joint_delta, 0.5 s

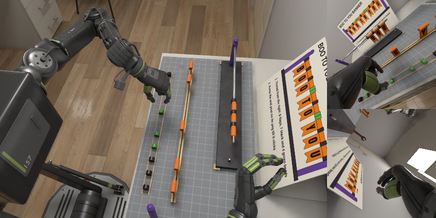R joints 71 9 -45 34 -31 55 5, 733 8 239, 83 55 12, -56 79 27, 6, tips 15 36 124, 21 58 125, 4 58 125, -13 58 122, -28 60 109. L joints 47 75 -39 138 58 -83 57, 394 278 97, 0 0 -100, -100 -1 0, 18, tips 16 -24 124, 15 -69 126, 6 -44 74, -10 -40 66, -22 -39 60. Torso joints 380. Base. Camera 561 -283 844, -16 57 -81, 98 17 -7

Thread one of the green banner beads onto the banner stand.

R500500500500500499500501i500499500m500500500r500500500l500500500 L402512452494384592530499t500500500i500500500m500500500r500500500l500500500 B500500500
